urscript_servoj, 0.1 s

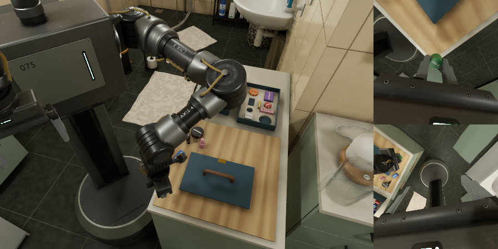R joints 131 19 -85 121 -84 43 -165, 371 -109 460, 0 0 -100, 0 -100 0, 110. L joints 90 16 -112 112 -70 -8 82, 436 123 100, 0 1 -100, 98 -21 0, 27. Torso joints 773. Camera 774 0 868, -54 35 -77, 55 84 0
servoj([2.2910, 0.3376, -1.4854, 2.1086, -1.4668, 0.7461, -2.8727]) # right
rq_move(0) # right
servoj([1.5758, 0.2876, -1.9475, 1.9544, -1.2244, -0.1346, 1.4274]) # left
rq_move(193) # left
set_torso([0.773])

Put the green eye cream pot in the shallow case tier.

servoj([2.2909, 0.3361, -1.4855, 2.1079, -1.4668, 0.7462, -2.8722]) # right
rq_move(255) # left
